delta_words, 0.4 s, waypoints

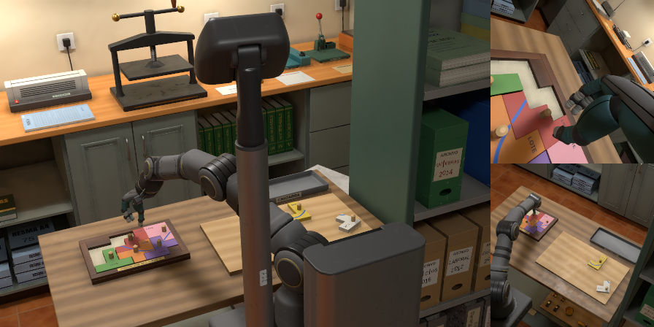R -356 914 1543, -1 100 -1, -79 -1 61, 30, tips 13 18 105, 18 60 106, 3 61 106. Base. Camera 1851, -2 44 90, 100 5 0

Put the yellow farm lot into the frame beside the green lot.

R right 99 up 4 away 27 cw 28 open 2t500498500i500501500m500501500
